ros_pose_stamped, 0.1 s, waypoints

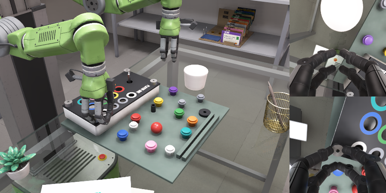R 454 -149 67, 0 -1 -100, -22 97 -1, 11, tips 18 -13 146, 18 14 146, -18 3 144, -18 -5 146. L 469 225 111, 0 0 -100, 35 -94 0, 5, tips 19 11 147, 18 -11 147, -18 -11 147, -18 11 146. Base. Camera 912 -600 551, -47 69 -55, 84 55 -2
right_pose: {position: {x: 0.4539, y: -0.1493, z: 0.0674}, orientation: {x: -0.112, y: 0.994, z: -0.003, w: 0.000}}
right_gripper: {position: 0.0112}
right_thumb: {thumb_x: 0.0182, thumb_y: -0.0131, thumb_z: 0.1461}
right_index: {index_x: 0.0184, index_y: 0.0141, index_z: 0.1461}
right_middle: {middle_x: -0.0184, middle_y: 0.0030, middle_z: 0.1443}
right_ring: {ring_x: -0.0184, ring_y: -0.0052, ring_z: 0.1456}
left_pose: {position: {x: 0.4686, y: 0.2254, z: 0.1106}, orientation: {x: 0.984, y: 0.176, z: 0.000, w: 0.000}}
left_gripper: {position: 0.0053}
left_thumb: {thumb_x: 0.0189, thumb_y: 0.0106, thumb_z: 0.1468}
left_index: {index_x: 0.0184, index_y: -0.0106, index_z: 0.1466}
left_middle: {middle_x: -0.0184, middle_y: -0.0110, middle_z: 0.1465}
left_ring: {ring_x: -0.0184, ring_y: 0.0109, ring_z: 0.1462}
base: {forward: 0.0000, left: 0.0000, turn_left: 0.000}

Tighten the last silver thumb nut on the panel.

right_pose: {position: {x: 0.4518, y: -0.1589, z: 0.0652}, orientation: {x: 0.169, y: 0.986, z: -0.003, w: -0.002}}
right_gripper: {position: 0.0000}
right_thumb: {thumb_x: 0.0184, thumb_y: 0.0002, thumb_z: 0.1405}
right_index: {index_x: 0.0184, index_y: -0.0054, index_z: 0.1380}
right_middle: {middle_x: -0.0184, middle_y: -0.0119, middle_z: 0.1364}
right_ring: {ring_x: -0.0184, ring_y: 0.0118, ring_z: 0.1365}
left_pose: {position: {x: 0.4687, y: 0.2255, z: 0.1097}, orientation: {x: 0.984, y: 0.176, z: 0.000, w: 0.000}}
left_gripper: {position: 0.0043}
left_index: {index_x: 0.0184, index_y: -0.0106, index_z: 0.1465}
left_middle: {middle_x: -0.0184, middle_y: -0.0111, middle_z: 0.1465}
left_ring: {ring_x: -0.0184, ring_y: 0.0095, ring_z: 0.1463}
base: {forward: 0.0001, left: -0.0005, turn_left: 0.000}
